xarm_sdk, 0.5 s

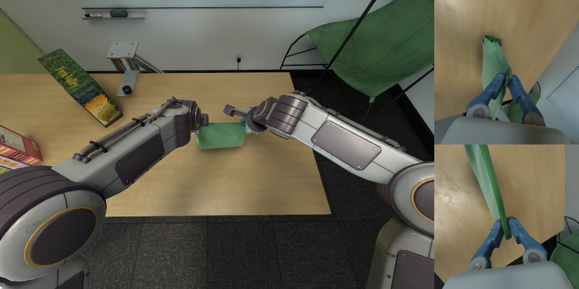R 537 -93 951, 44 21 -88, 89 1 45, 3. L 536 65 951, 44 -6 -89, 90 1 44, 3. Base. Head 0 63. Camera 224 0 1416, 45 0 -89, 0 -100 0
right.set_servo_cartesian([537.5, -92.6, 951.2, 152.9, -10.4, 95.9])
right.set_gripper_position(33)
left.set_servo_cartesian([535.7, 65.2, 951.2, 153.7, 3.4, 88.9])
left.set_gripper_position(31)
base.move(0.0, 0.0, 0.0)
head.move(0.0, 63.1)

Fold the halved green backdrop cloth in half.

right.set_servo_cartesian([461.1, -93.8, 884.8, 151.0, -10.2, 96.2])
right.set_gripper_position(4)
left.set_servo_cartesian([458.5, 64.0, 885.4, 151.6, 3.0, 88.3])
left.set_gripper_position(0)
base.move(0.1, 0.1, 0.0)
head.move(-0.2, 63.0)
